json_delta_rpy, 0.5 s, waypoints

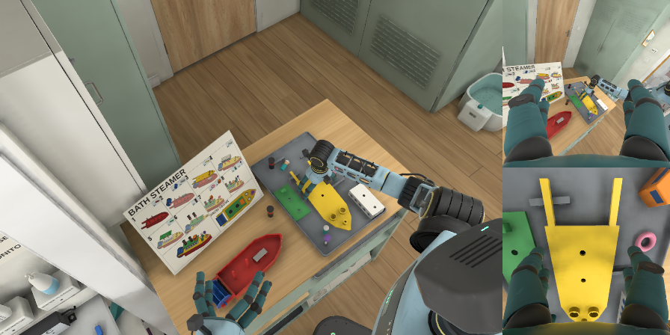R 404 -462 35, 1 -8 -100, -53 -85 6, 112, tips 18 -66 131, 19 66 131, -19 66 131, -19 -66 131. L 415 73 493, 25 -95 -18, -87 -30 38, 112, tips 19 66 131, 19 -66 131, -19 -66 131, -19 66 131. Base. Camera 254 215 1241, 28 -45 -85, -89 -45 -6

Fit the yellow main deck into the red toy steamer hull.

{"right": {"position": {"x": 0.7, "y": -0.2, "z": -15.2}, "thumb": {"thumb_x": 0.1, "thumb_y": 0.1, "thumb_z": 0.0}, "index": {"index_x": 0.0, "index_y": -0.1, "index_z": 0.1}, "middle": {"middle_x": 0.0, "middle_y": -0.4, "middle_z": -0.2}, "ring": {"ring_x": 0.0, "ring_y": 0.4, "ring_z": 0.2}}, "left": {"rotation": {"roll": 0.0, "pitch": -0.1, "yaw": 0.0}}, "base": {"forward": -0.1, "left": 0.2, "turn_left": 0.0}}
